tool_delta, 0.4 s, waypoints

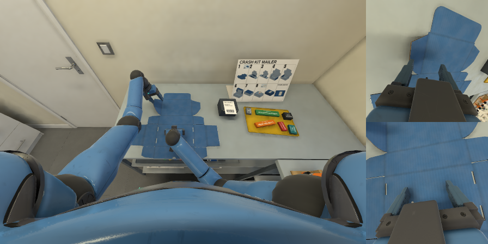R -53 726 386, -1 79 61, 100 0 2, 94. L -186 663 603, 34 94 6, 94 -35 1, 66. Base. Head 0 58. Camera 747, 0 85 53, 100 0 0

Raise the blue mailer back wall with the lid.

R493500510501498499500 L496470502472510497487 B500500500
